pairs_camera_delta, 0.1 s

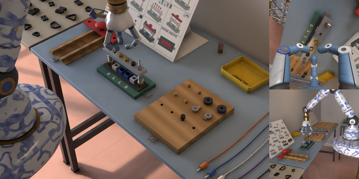R -42 -139 1425, 6 74 67, 75 -48 45, 23, tips 0 -20 133, 17 10 132, -17 10 132. Base. Camera 988, -5 -74 -67

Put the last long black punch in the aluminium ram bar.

position x=+25 y=+13 z=-32 rotation rx=-0.1 ry=+0.0 rz=+0.1 grip=+2 thumb thumb_x=+0 thumb_y=-1 thumb_z=+0 index index_x=+1 index_y=+0 index_z=+0 middle middle_x=-2 middle_y=+1 middle_z=+0 | base forward=+0 left=+0 turn_left=+0.0
